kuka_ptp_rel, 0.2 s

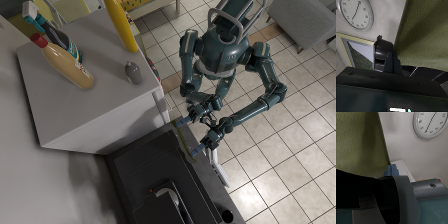R joints 72 -14 -30 76 -57 -92 -50, 624 -123 492, 75 -66 4, -3 3 100, 2. L joints 114 14 -110 62 -2 -12 29, 730 -28 489, 82 -56 10, 8 -6 -100, 2. Torso joints 450. Camera 786 -70 1215, -27 -16 -95, -29 95 -7

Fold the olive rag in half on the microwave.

R: PTP_REL {A1 1.06, A2 0.22, A3 -0.18, A4 -1.61, A5 1.88, A6 -0.09, A7 0.92}
R: GRIP(0.0)
L: PTP_REL {A1 1.00, A2 -1.27, A3 -2.32, A4 -1.49, A5 2.38, A6 -0.13, A7 0.24}
L: GRIP(0.0)
SET_torso({t1 1.3})
